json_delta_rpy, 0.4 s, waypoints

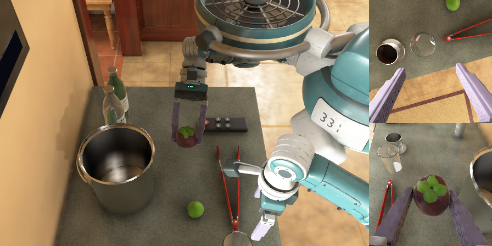R 290 -281 203, 61 48 -63, 58 -81 -5, 54. L 350 -18 248, -2 -10 -99, -82 -57 7, 80. Camera 703 122 946, -46 -46 -76, -71 71 0

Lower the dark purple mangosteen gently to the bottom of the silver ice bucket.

{"right": {"position": {"x": 46.4, "y": -45.0, "z": 41.9}, "rotation": {"roll": -0.5, "pitch": 2.3, "yaw": -22.1}, "grip": 0.60}, "left": {"position": {"x": 0.0, "y": 0.1, "z": -0.1}, "rotation": {"roll": 0.1, "pitch": 0.0, "yaw": 0.0}}}
